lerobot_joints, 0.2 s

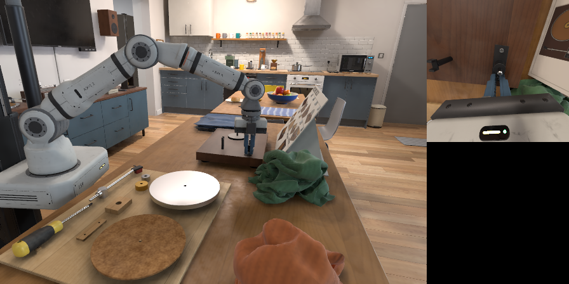R joints -8 51 63 0 66 -82, 740 99 62, 0 0 -100, 100 0 0, 8. Torso joints 405. Base. Camera 649 -790 401, -4 94 -33, 100 5 2
{"j1.pos": -8.3, "j2.pos": 50.7, "j3.pos": 63.0, "j4.pos": -0.1, "j5.pos": 66.3, "j6.pos": -81.7, "grip.pos": 7, "t1.pos": 405.0, "forward.pos": 0.0, "left.pos": 0.0, "turn_left.pos": 0.0}

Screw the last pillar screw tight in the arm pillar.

{"j1.pos": -8.3, "j2.pos": 50.7, "j3.pos": 62.9, "j4.pos": -0.1, "j5.pos": 66.4, "j6.pos": -54.2, "grip.pos": 5, "t1.pos": 405.0, "forward.pos": 0.0, "left.pos": 0.0, "turn_left.pos": 0.0}
